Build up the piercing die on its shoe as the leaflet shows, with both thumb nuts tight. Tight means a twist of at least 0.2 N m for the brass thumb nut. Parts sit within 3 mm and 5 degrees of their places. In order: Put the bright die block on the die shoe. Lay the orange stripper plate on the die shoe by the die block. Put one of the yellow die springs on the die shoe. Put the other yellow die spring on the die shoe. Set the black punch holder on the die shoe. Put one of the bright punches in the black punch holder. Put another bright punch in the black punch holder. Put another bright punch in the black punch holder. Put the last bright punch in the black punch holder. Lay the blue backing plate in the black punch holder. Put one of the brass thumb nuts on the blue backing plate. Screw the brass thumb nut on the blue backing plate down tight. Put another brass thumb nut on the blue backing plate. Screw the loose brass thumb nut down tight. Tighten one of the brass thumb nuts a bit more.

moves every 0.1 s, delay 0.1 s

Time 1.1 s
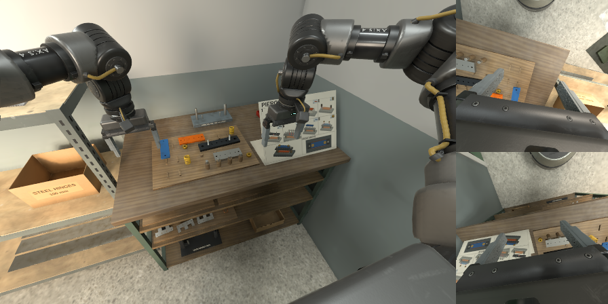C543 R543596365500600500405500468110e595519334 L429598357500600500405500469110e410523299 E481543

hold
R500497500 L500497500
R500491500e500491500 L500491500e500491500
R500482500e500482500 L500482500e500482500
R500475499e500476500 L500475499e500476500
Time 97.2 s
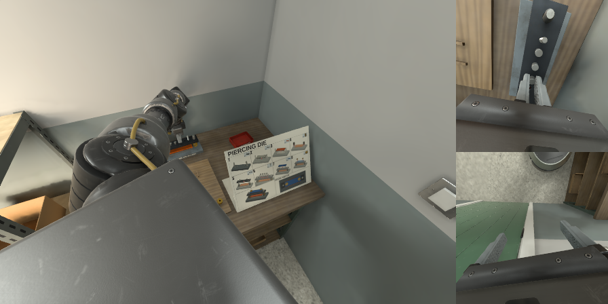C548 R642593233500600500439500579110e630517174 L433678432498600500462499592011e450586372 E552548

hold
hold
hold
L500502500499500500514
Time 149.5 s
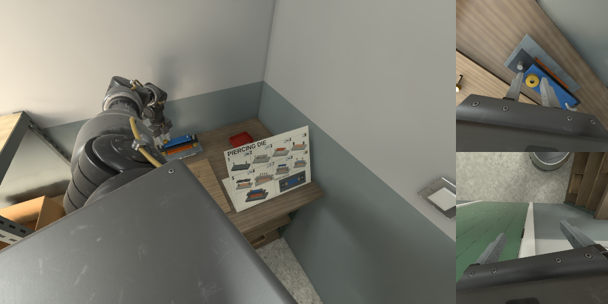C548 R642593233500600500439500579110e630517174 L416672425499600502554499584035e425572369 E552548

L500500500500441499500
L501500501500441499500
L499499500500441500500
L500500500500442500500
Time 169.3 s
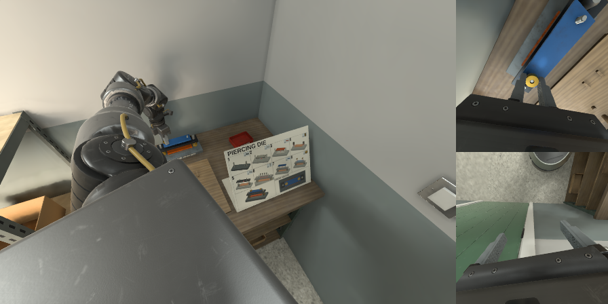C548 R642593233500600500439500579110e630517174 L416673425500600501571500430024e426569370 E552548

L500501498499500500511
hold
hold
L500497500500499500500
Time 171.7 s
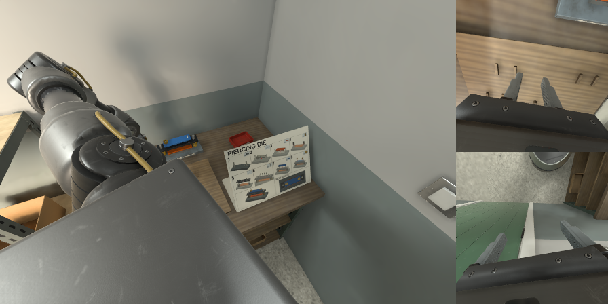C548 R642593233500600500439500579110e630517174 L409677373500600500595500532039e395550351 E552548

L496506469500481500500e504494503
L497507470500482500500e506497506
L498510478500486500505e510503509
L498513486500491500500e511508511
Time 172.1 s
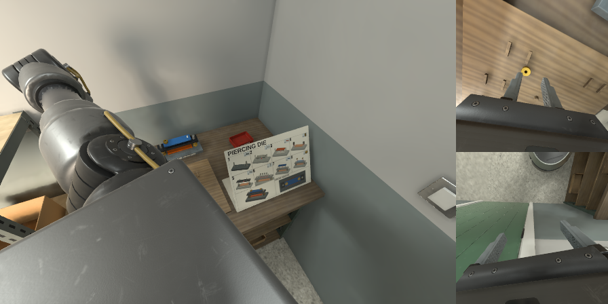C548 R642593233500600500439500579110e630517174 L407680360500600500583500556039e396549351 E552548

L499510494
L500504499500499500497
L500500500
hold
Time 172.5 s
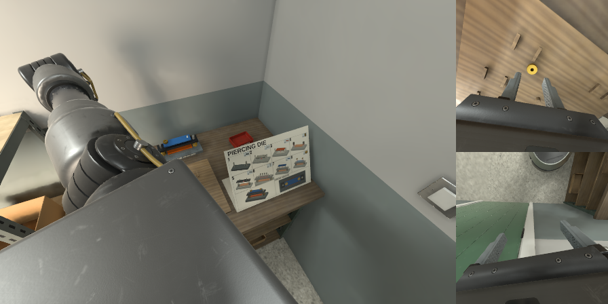C548 R642593233500600500439500579110e630517174 L407684356500600500578500563044e399551354 E552548

hold
hold
hold
hold
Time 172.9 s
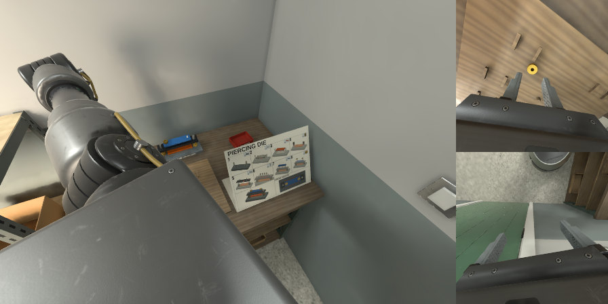C548 R642593233500600500439500579110e630517174 L407684357500600500578500563041e398551354 E552548

hold
L498508502
L496516504501500500500
L497522503
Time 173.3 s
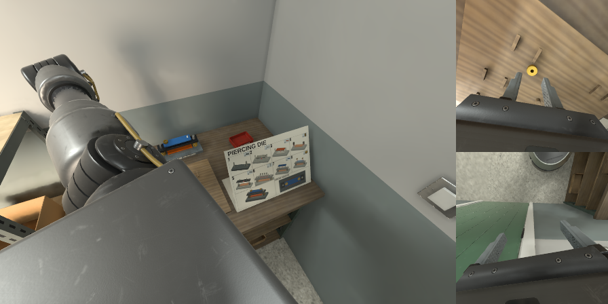C548 R642593233500600500439500579110e630517174 L406687358500600500578500563041e401554356 E552548

L499523502501500500500
L500521501
L500516500
L499509499
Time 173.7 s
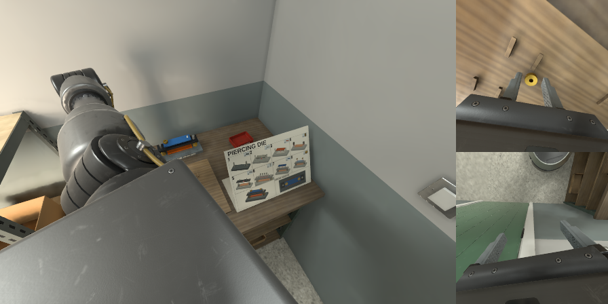C548 R642593233500600500439500579110e630517174 L406695358500600501578499563041e405561359 E552548

hold
hold
L500500500500500500474
hold
hold
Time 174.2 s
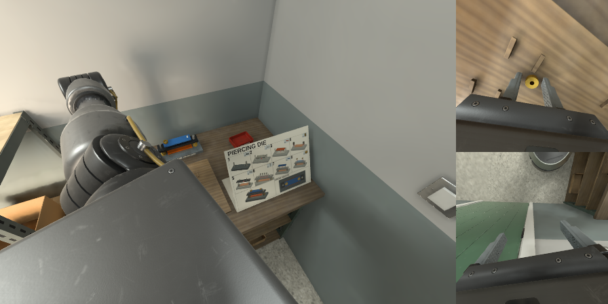C548 R642593233500600500439500579110e630517174 L405696358500600501578499563041e407563360 E552548

hold
hold
hold
L500498500
L500493500
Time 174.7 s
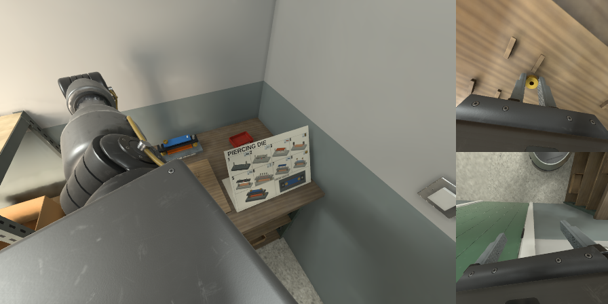C548 R642593233500600500439500579110e630517174 L405696358500600501578499563024e407563360 E552548

L500487500
L500482500
L501481499
L501487499
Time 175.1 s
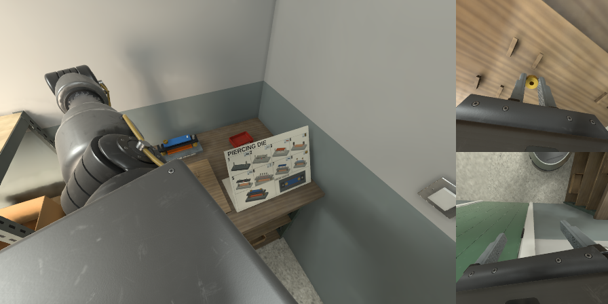C548 R642593233500600500439500579110e630517174 L405691358500600501578499563024e404559358 E552548

hold
hold
hold
hold
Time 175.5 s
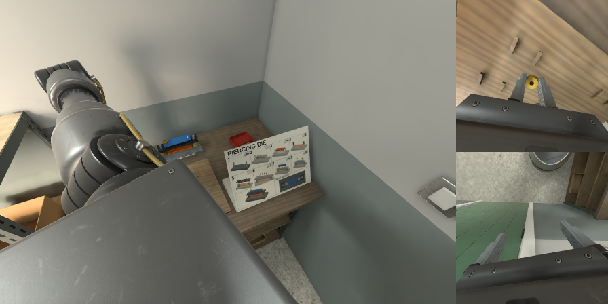C548 R642593233500600500439500579110e630517174 L406689358500600501578499563024e402556357 E552548

L502498505500496500500
L504496510500491500500
L507495516500486500500
L510494520500483500500
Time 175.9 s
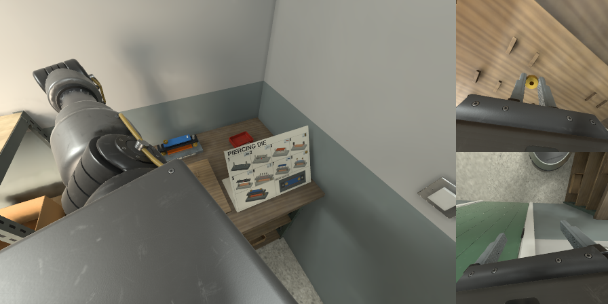C548 R642593233500600500439500579110e630517174 L407688361500600501572499569024e402555357 E552548

L511493523500481500500
L511493523499481500500
L510493523499481500500
L511493523500481500500
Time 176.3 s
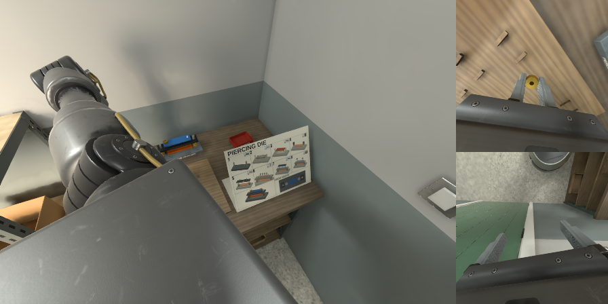C548 R642593233500600500439500579110e630517174 L411685369500600501552499586024e401554356 E552548

L511493523500480500500
L511493522500480500500
L511493523500481500500
L511493523500481500500
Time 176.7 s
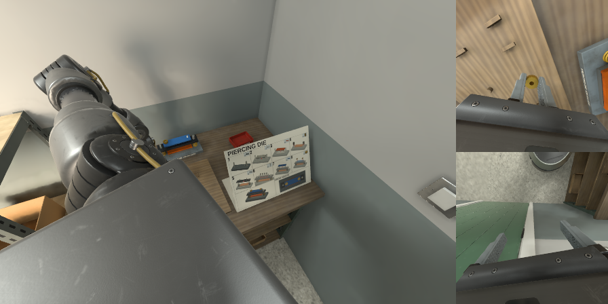C548 R642593233500600500439500579110e630517174 L416682379500600501526499597024e402554357 E552548

L511494523499481500500
L511494522499481500500
L512493523500481500500
L510493523500480501500
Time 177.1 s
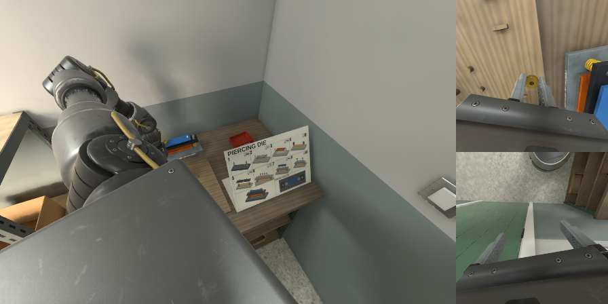C548 R642593233500600500439500579110e630517174 L420680388500600500498500600024e404556359 E552548

L510493523500480501500
L511493523500481500500
L511493522500481500500
L511493522500481500500
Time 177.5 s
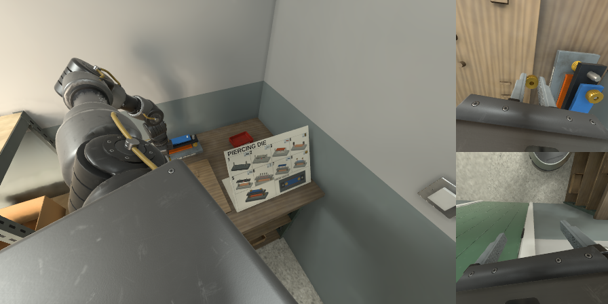C548 R642593233500600500439500579110e630517174 L425677397500600500471500596024e408558361 E552548

L511494523500480500500
L510493523500481500500
L511493523500481501500
L511493523500481501500
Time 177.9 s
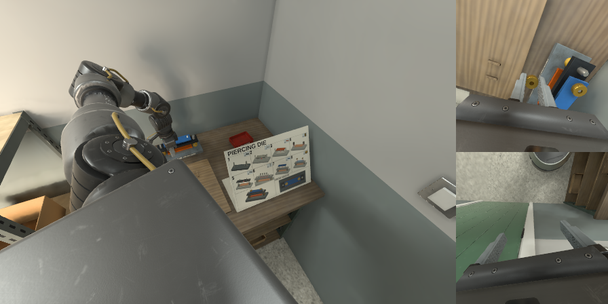C548 R642593233500600500439500579110e630517174 L429674407500600500446500584024e412560364 E552548

L512493523500480500500
L511493523500480500500
L510493522500481500500
L511494523500481500500
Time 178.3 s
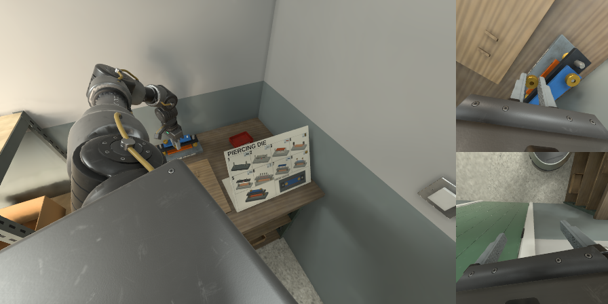C548 R642593233500600500439500579110e630517174 L434671416500600500425500566024e419563368 E552548

L511493524500481500500
L511493524500481501500
L510493523500480501500
L511494523500481501500
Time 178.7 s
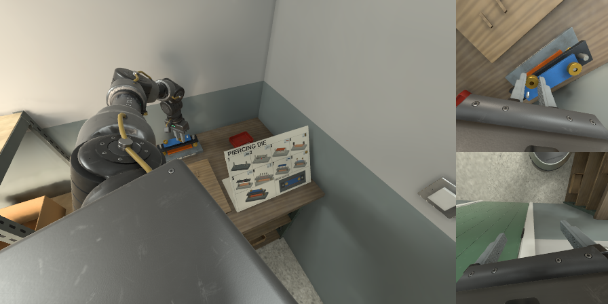C548 R642593233500600500439500579110e630517174 L438669425500600500410500543024e429567371 E552548

L510495522500481501500e548516510
L510496521500482500500e560522508
L507501517500485500500e551524503
L506505512501492501500e533522498
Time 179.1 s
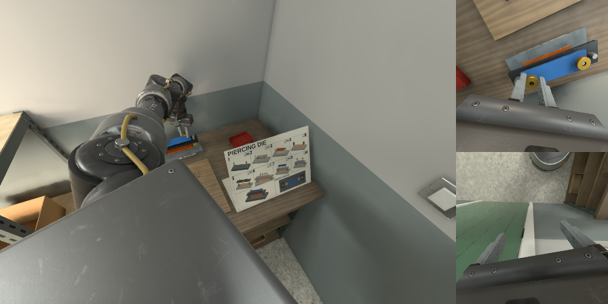C548 R642593233500600500439500579110e630517174 L443667433500600499402500518024e448574375 E552548

Le513513497
L500502501500499500500
L498500500
hold
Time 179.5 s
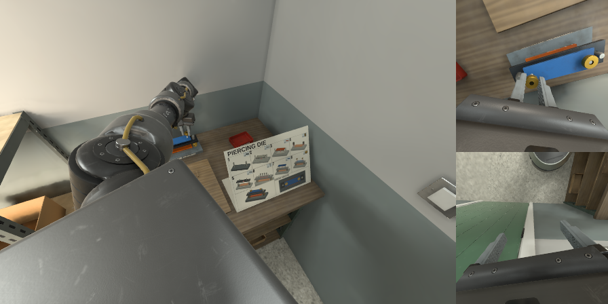C548 R642593233500600500439500579110e630517174 L444668436499600499401499513024e457580375 E552548

hold
L500500500
hold
L499501499501500500500
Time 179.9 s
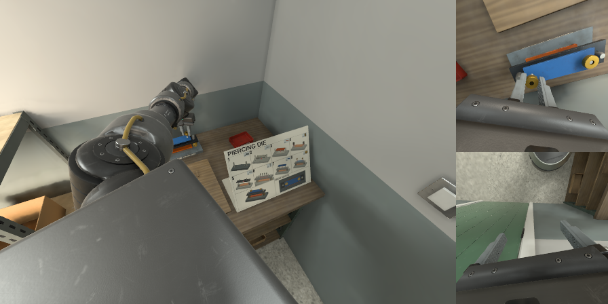C548 R642594233500600500439500579110e630517174 L443669436499600499401500513024e457580374 E552548

L499502499502500500500e496497501
L500503500e494497500
L500505500e494498500
L501507500e497502499
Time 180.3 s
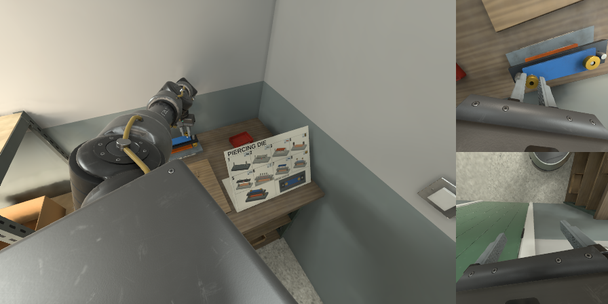C548 R642593233500600500439500579110e630517174 L444670436499600500401499513024e456579375 E552548

L500508500
L501506500
hold
L500501499500500500500
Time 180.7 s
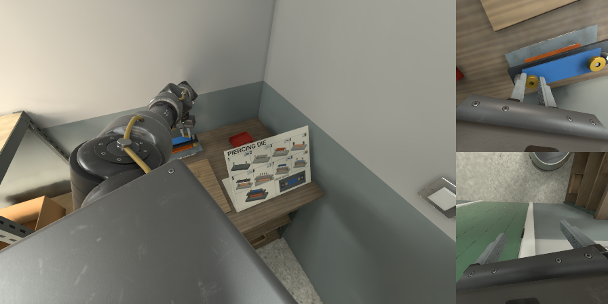C548 R642593233500600500439500579110e630517174 L444672436499600501401499513024e455581374 E552548

hold
hold
L499501499500522500500
L499501499500545501500
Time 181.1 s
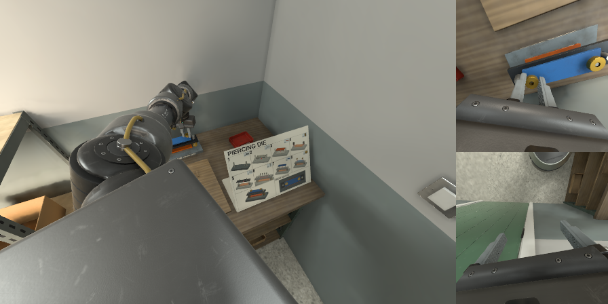C548 R642593233500600500439500579110e630517174 L444672436499600501401499515024e455581374 E552548

L499501500500557501500
L499501500499558501500
L499501499499559501500
L499501499499559501500e497495501
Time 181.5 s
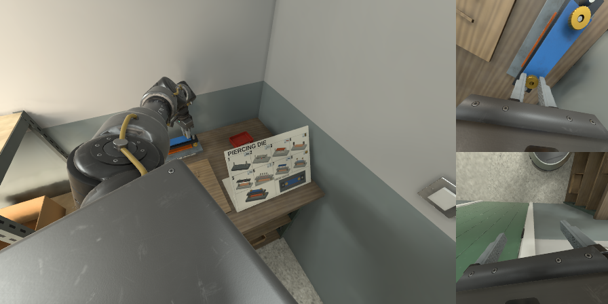C548 R642593233500600500439500579110e630517174 L443672436499600501440499580024e451576375 E552548

L500501499500557501500e500500501
L500501499500558501500
L500502499500558501500e502502501
L500502499499558501500
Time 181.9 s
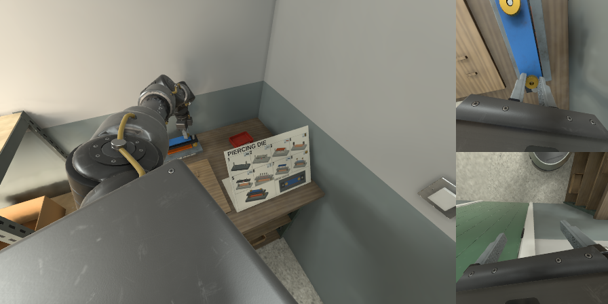C548 R642593233500600500439500579110e630517174 L443672437499600502516498599024e450574375 E552548

L500502499499559501500e503503500
L501501499500559501500e502502500
L501501499500558501500
L501502498500558501500e501501501
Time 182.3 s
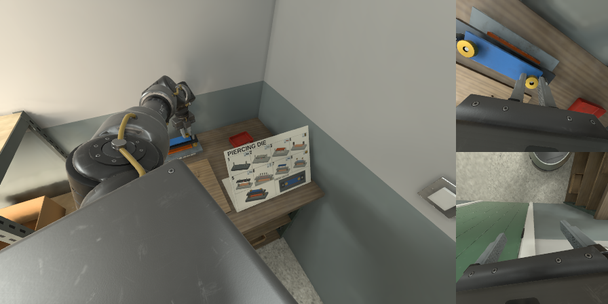C548 R642594233500600500439500579110e630517174 L443672437499600502588500547024e451575375 E552548

L500502498499558501500
L500502498499557501500e501501500
L500502498499558501500e501501500
L500502497500559501500e500502500
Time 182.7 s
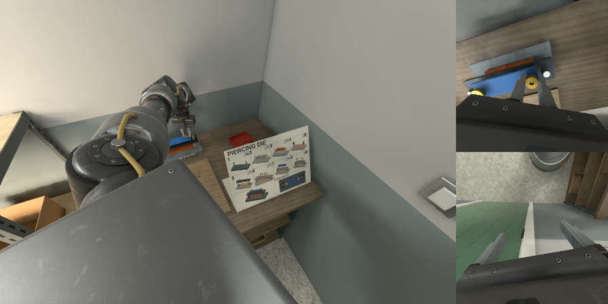C548 R642593233500600500439500579110e630517174 L444672437499600501595501469024e451575375 E552548

L500502497500558501500
L500502497499558501500e500499500
L500502497499558501500e501502499
L499502497499559501500e501503499
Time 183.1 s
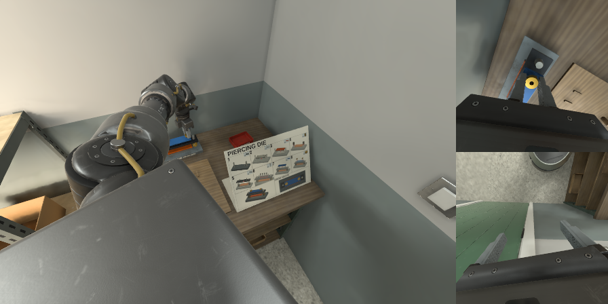C548 R642593233500600500439500579110e630517174 L444672437499600502552502415024e451574376 E552548

L499502497499558501500e499500499
L499502497499555501500
L499502497500536501500
L499502498500515500500
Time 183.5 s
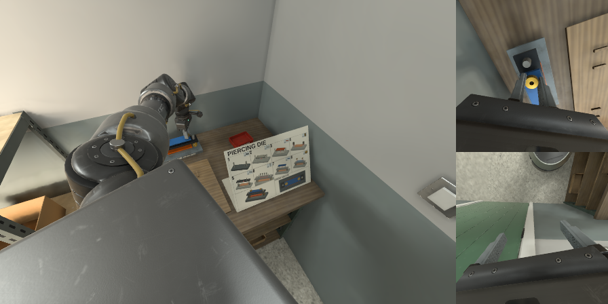C548 R642593233500600500439500579110e630517174 L444672437499600501479501402024e450574376 E552548

hold
hold
L499502498500500500515
L499502498500500500511
hold
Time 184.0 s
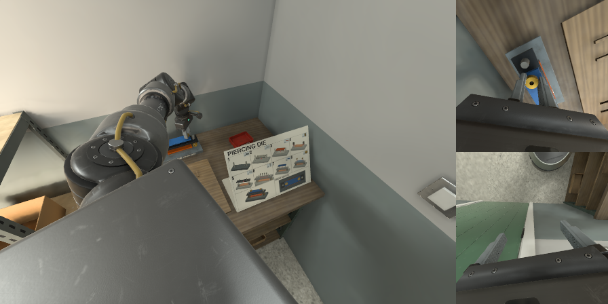C548 R642593233500600500439500579110e630517174 L444672437500600501473501404024e449573376 E552548

hold
L500499500500497500500
L500499501500479500500
L501499501500458500500e509513498
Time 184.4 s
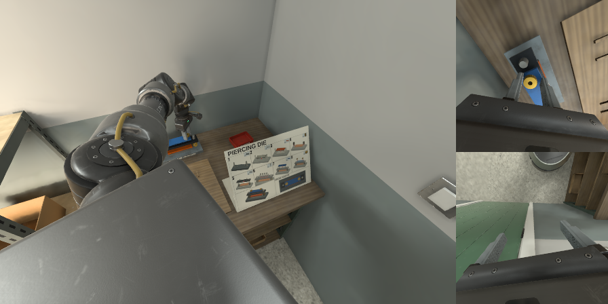C548 R642593233500600500439500579110e630517174 L444673436499600501474501403035e449573376 E552548

L500500500500447500500
L500500500500445499500
L500500500500444499500
L500500500500444499500
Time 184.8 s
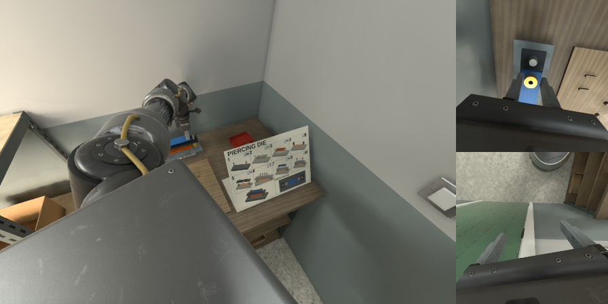C548 R642593233500600500439500579110e630517174 L444673436500600501539501408035e453578375 E552548

L500500500500445500500e509509498
L500499500500445500500e502501500
L500499500500445499500
L499499500500444499500e499500500
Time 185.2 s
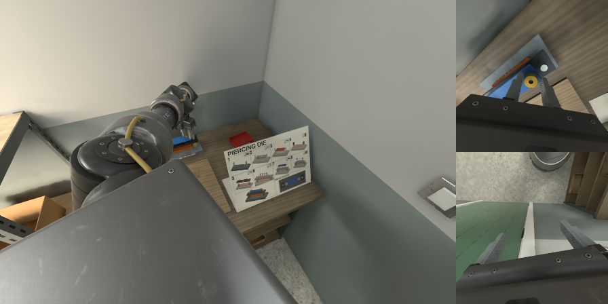C548 R642593233500600500439500579110e630517174 L444673436500600501593501462035e456582374 E552548

L499500500500445499500e500500500
L500500501500444500500e499499500
L500500500500444499500e499499500
L501500500500444499500e500500500
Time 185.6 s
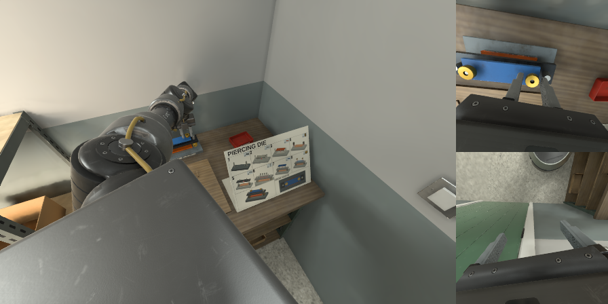C548 R642593233500600500439500579110e630517174 L444673436500600502592499539035e456582374 E552548

L499499500500444499500e500500500
L500500500499445500500e500500500
L499499500499445499500e500499501
L500500500500444499500e500500500
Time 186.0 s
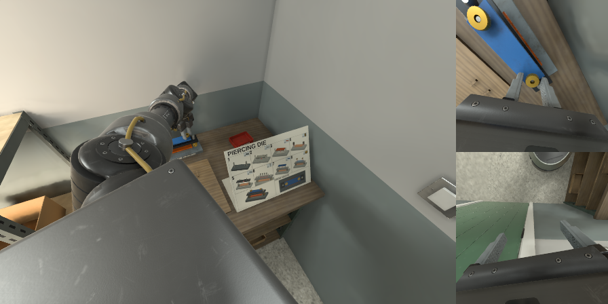C548 R642593233500600500439500579110e630517174 L444673436500600502538498593035e456582374 E552548

L499500500500445499500e500500500
L500500500500444500500e501500500
L500499500500444500500e500499500
L501500499500444499500e500500500
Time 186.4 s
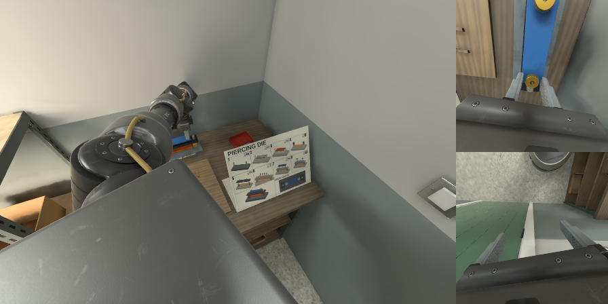C548 R642593233500600500439500579110e630517174 L444673436499600502461498592035e456582374 E552548

L500499499500444499500e502501500
L499500499500444499500e501501500
L499500500500444499500e498499500
L499500500500444499500e500500500
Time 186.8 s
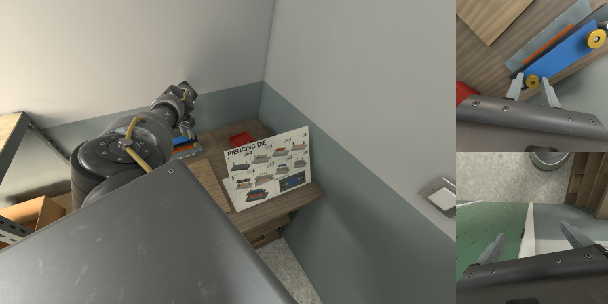C548 R642593233500600500439500579110e630517174 L444672436499600502407498538035e457582374 E552548

L500499500500445499500e500500500
L500500500500448499500
L500500500500466499500
hold
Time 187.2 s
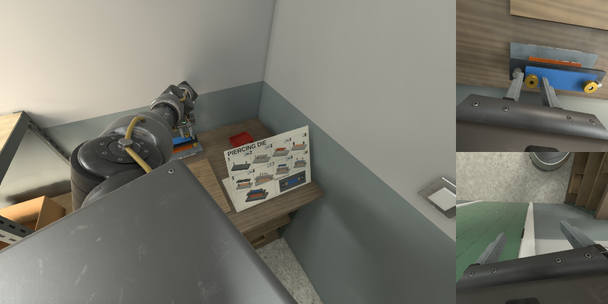C548 R642593233500600500439500579110e630517174 L444672436499600502407500463035e457582374 E552548

hold
L500500499500500500477
hold
hold
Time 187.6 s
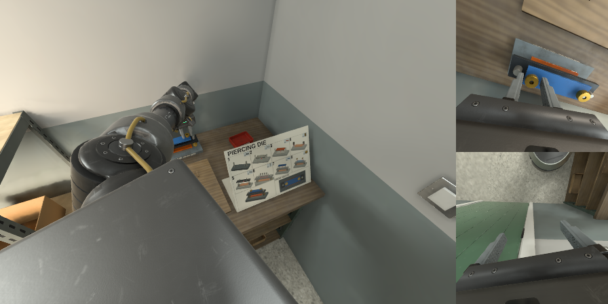C548 R642593233500600500439500579110e630517174 L444672436499600502413500451035e457583374 E552548

hold
L499500500499504501500
L499500500500522501500
L499500500500542501500
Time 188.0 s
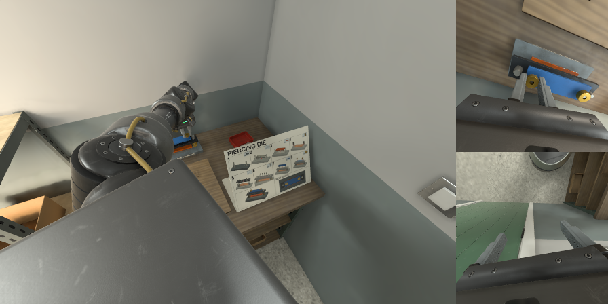C548 R642593233500600500439500579110e630517174 L444672436499600501412500453024e457583374 E552548

L499500500500553501500
L499500500500555501500
L500500499500555501500e485482503
L500500499500555501500
